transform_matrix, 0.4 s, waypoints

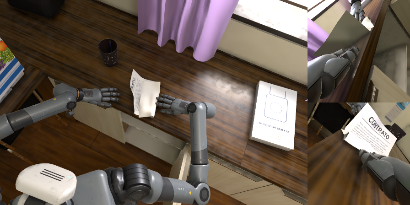R 368 -520 732, 16 9 -98, 74 65 18, 30, tips 58 103 74, 33 143 96, 6 154 99, -22 144 97. L 529 -176 746, 9 -21 -97, 10 97 -20, 28, tips 58 -103 74, 33 -142 96, 6 -153 101, -22 -144 97. Camera -48 -201 1883, 39 -19 -90, -33 -94 5
right matrix: -0.651 0.741 0.162 0.368 0.758 0.647 0.086 -0.520 -0.041 0.179 -0.983 0.732; gripper: 0.030; thumb: 0.058 0.103 0.074; index: 0.033 0.143 0.096; middle: 0.006 0.154 0.099; ring: -0.022 0.144 0.097
left matrix: -0.991 0.100 0.089 0.529 0.079 0.974 -0.212 -0.176 -0.108 -0.203 -0.973 0.746; gripper: 0.028; thumb: 0.058 -0.103 0.074; index: 0.033 -0.142 0.096; middle: 0.006 -0.153 0.101; ring: -0.022 -0.144 0.097

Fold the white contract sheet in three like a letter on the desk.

right matrix: -0.652 0.742 0.157 0.368 0.757 0.648 0.083 -0.520 -0.040 0.173 -0.984 0.723; gripper: 0.029; middle: 0.006 0.152 0.104
left matrix: -0.991 0.100 0.089 0.529 0.080 0.974 -0.212 -0.176 -0.108 -0.203 -0.973 0.745; thumb: 0.058 -0.103 0.073; index: 0.033 -0.143 0.097; middle: 0.006 -0.153 0.102
